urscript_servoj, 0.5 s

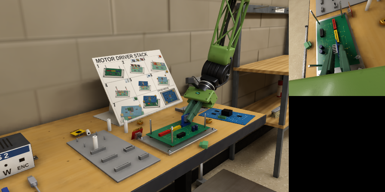R joints 9 52 114 94 48 18, 858 52 839, 33 69 -64, 91 -42 0, 14. Torso joints 662. Base. Camera 649 840 1157, 41 -88 -26, -91 -41 -5
servoj([0.1596, 0.9102, 1.9884, 1.6410, 0.8319, 0.3136])
rq_move(222)
set_torso([0.662])
set_base([0.000, 0.000, 0.0000])

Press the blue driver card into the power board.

servoj([0.1593, 0.9061, 1.9893, 1.6367, 0.8292, 0.3198])
rq_move(197)
